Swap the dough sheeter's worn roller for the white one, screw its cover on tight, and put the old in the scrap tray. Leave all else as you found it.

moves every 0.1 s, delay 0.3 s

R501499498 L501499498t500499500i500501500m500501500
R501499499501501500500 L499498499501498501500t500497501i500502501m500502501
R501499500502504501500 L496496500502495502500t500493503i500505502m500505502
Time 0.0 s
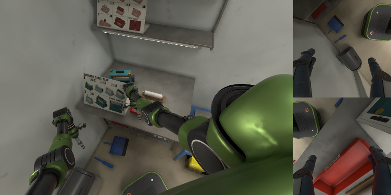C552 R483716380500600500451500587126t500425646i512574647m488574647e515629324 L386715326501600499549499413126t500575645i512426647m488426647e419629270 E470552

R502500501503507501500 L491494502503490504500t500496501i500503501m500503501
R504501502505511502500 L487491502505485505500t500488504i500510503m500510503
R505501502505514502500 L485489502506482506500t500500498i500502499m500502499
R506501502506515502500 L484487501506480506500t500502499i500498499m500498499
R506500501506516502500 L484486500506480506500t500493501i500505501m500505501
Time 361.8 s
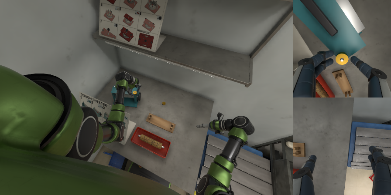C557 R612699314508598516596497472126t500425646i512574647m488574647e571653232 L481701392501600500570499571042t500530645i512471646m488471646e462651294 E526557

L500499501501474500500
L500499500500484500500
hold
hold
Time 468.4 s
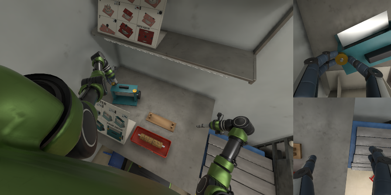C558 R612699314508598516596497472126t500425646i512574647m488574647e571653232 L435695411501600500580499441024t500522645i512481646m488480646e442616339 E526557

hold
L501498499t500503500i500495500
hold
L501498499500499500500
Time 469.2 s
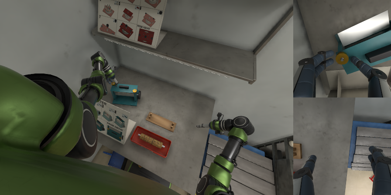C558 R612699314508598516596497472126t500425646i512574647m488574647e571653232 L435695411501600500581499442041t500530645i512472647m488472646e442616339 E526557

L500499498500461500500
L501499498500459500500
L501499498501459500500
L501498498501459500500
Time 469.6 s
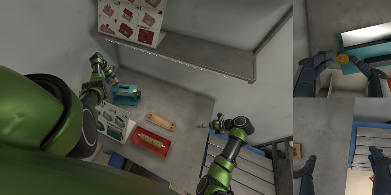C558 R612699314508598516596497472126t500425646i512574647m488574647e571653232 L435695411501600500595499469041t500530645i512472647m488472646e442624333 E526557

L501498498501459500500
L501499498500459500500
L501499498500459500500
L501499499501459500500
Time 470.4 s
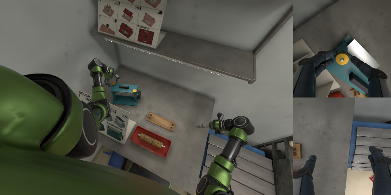C557 R612699314508598516596497472126t500425646i512574647m488574647e571653232 L435695410500600500583500556041t500530645i512472647m488472646e445638318 E526557

L501499498500459500500
L500498499500460500500
L501499500500466500500
L500498500501473501500
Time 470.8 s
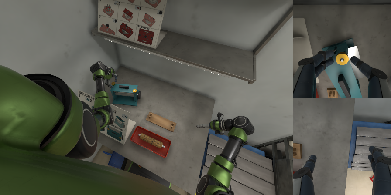C557 R612699314508598516596497472126t500425646i512574647m488574647e571653232 L436695410500600501542499591041t500530645i512472647m488472646e450643310 E526557

L500499500501484501500
hold
L500499499500498500500
hold
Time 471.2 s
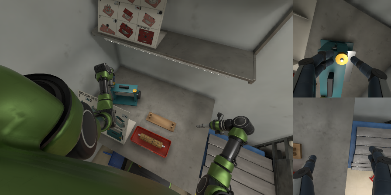C557 R612699314508598516596497472126t500425646i512574647m488574647e571653232 L436695410500600501507499600041t500530645i512472647m488472646e451644309 E526557

hold
Lt500497500i500504500m500503500
Lt500496500i500505500m500504500
L500499498t500496500i500505500
Lt500496500i500505500m500504500
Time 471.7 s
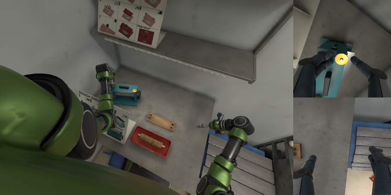C557 R612699314508598516596497472126t500425646i512574647m488574647e571653232 L436695411500600501500499600040t500529645i512472647m488472646e452644309 E526557

Lt500496500i500505500m500504500
Lt500496500i500505500
Lt500496500i500505500m500504500
Lt500501500i500505500
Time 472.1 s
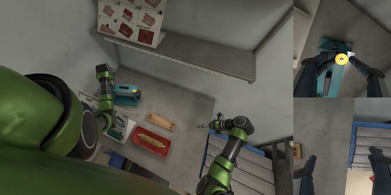C557 R612699314508598516596497472126t500425646i512574647m488574647e571653232 L436695410500600501500499600029t500524645i512478647m488477646e452644308 E526557

Li500500499m500504501
Li500500499
Li500502499m500499500
Lt500486495i500512496m500509496
Lt500475490i500520493m500518493
Lt500478491m500517493
Lt500476490i500521492m500519493
L500499499500504500500t500477490
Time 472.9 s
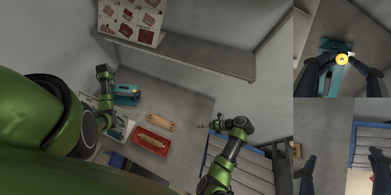C557 R612699314508598516596497472126t500425646i512574647m488574647e571653232 L436695410500600501500499600022t500521644i512482646m488482646e452644308 E526557

L500499499500510500500
L500499499500516500500m500518493
L500499499501520500500
L500499499501523500500i500522491
L500498499501524500500t500474488i500524490m500520492
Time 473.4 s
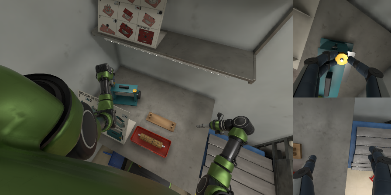C557 R612699314508598516596497472126t500425646i512574647m488574647e571653232 L436695410500600501505499600021t500521644i512482646m488483646e452644309 E526557

L500498499500524500500
L500498499500524500500
L500498499500524500500t500475489i500523490m500518492
L500498499500524499500t500472487i500526489m500521491
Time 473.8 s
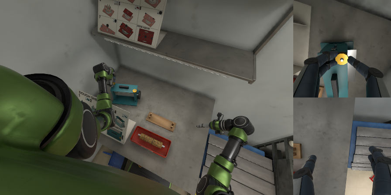C557 R612699314508598516596497472126t500425646i512574647m488574647e571653232 L436695410500600501529499596021t500521644i512482646m488483646e450643310 E526557

L500498499500523499500t500469484i500528487m500524489
L500499499500523499500t500472487i500526489m500521491
L500498499501524500500t500469484i500528487m500524489
L500498499501524500500t500468483i500530486
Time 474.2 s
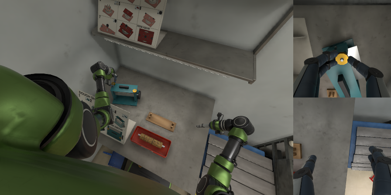C557 R612699314508598516596497472126t500425646i512574647m488574647e571653232 L436695410500600500558500582021t500521644i512482646m488483646e448641313 E526557

L500498499500524500500
L500498499500524500500
L500498499500524500500
L500498499500524499500
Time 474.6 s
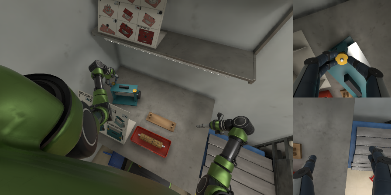C557 R612699314508598516596497472126t500425646i512574647m488574647e571653232 L436695410500600501578499563020t500520644i512482646m488483646e446639317 E526557

L500498499500523499500
L500498499500523499500
L500498499500520500500
L500498499500517500500
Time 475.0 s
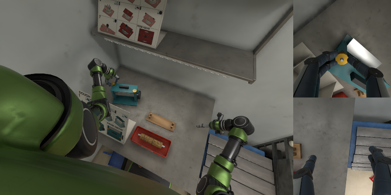C557 R612699314508598516596497472126t500425646i512574647m488574647e571653232 L435695410501600501592499538020t500520644i512482646m488483646e444635322 E526557

L500498499500511500500
hold
hold
hold
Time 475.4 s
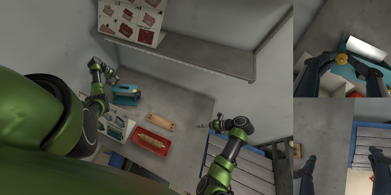C557 R612699314508598516596497472126t500425646i512574647m488574647e571653232 L435695410501600500598499518020t500520644i512482646m488483646e443632325 E526557

hold
hold
hold
hold
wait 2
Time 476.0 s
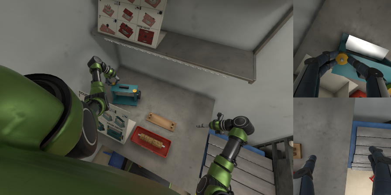C557 R612699314508598516596497472126t500425646i512574647m488574647e571653232 L435695410501600500599499513020t500520644i512482646m488483646e443631326 E526557

hold
L500498499500504500500
L500498499500508500500
L500498499500514500500
L500498499500517500500
L500498498500519500500i500530485
L500498498500520500500
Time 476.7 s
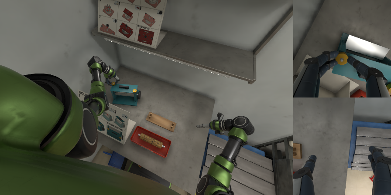C557 R612699314508598516596497472126t500425646i512574647m488574647e571653232 L435695411501600500600499508020t500520644i512482646m488483646e442630327 E526557

L500498498500518500500
L500498499500515500500t500471485i500529486m500522490
Lt500470485
Lt500468484i500530485m500524489
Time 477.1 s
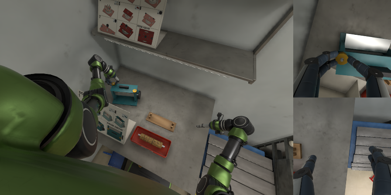C557 R612699314508598516596497472126t500425646i512574647m488574647e571653232 L435695410501600500599499489020t500520644i512482646m488484646e442627330 E526557

hold
L501498499500501500500
hold
hold
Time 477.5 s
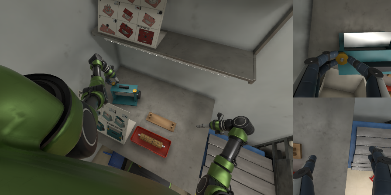C557 R612699314508598516596497472126t500425646i512574647m488574647e571653232 L435695411501600500597499476020t500521644i512482646m488484646e442625332 E526557

hold
L500498498500504500500
L500498498500508500500
L500498498500514500500
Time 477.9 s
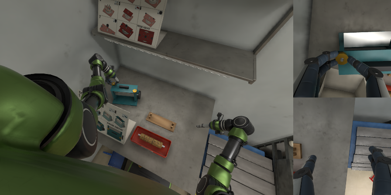C557 R612699314508598516596497472126t500425646i512574647m488574647e571653232 L435695411501600500597499475020t500520644i512482646m488484646e442624333 E526557

L500498499500517499500
L500498499500519499500
L500498498500519500500
L500498498500518500500
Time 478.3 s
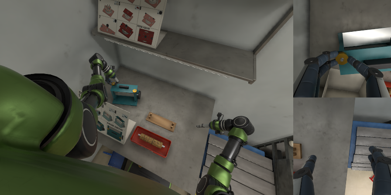C557 R612699314508598516596497472126t500425646i512574647m488574647e571653232 L435695411501600500593499463020t500520644i512482646m488484646e442622335 E526557

L501498499500515500500
L501498499500510500500i500531484m500523489
hold
hold
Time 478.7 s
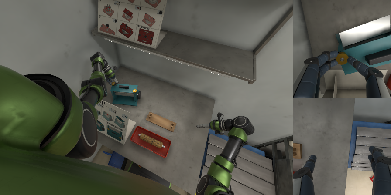C557 R612699314508598516596497472126t500425646i512574647m488574647e571653232 L435695411501600500583499444020t500521644i512482646m488484646e442617339 E526557

hold
Lt500475489i500524489m500517493
Lt500491497i500509497m500506498
Lt500501500i500499500m500499500
Lt500502500i500498500m500498500
L501498498t500502500i500497500m500497500
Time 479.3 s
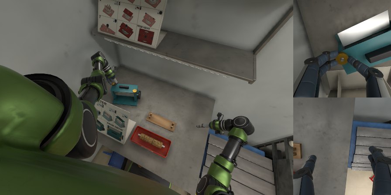C557 R612699314508598516596497472126t500425646i512574647m488574647e571653232 L435695411501600500581499441023t500522644i512481646m488483646e442616340 E526557

Lt500503500i500496500m500496500
Lt500508500i500492500m500489500
hold
Lt500503501i500495500m500493500
Li500497500
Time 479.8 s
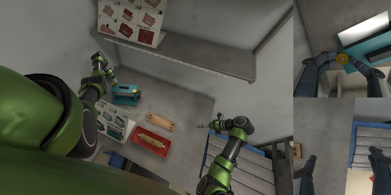C558 R612699314508598516596497472126t500425646i512574647m488574647e571653232 L435695411501600500581499441032t500527644i512477646m488478646e442616340 E526557

L500499498500498500500
L500499498500492500500
L500499499500483500500
L500498499500473500500
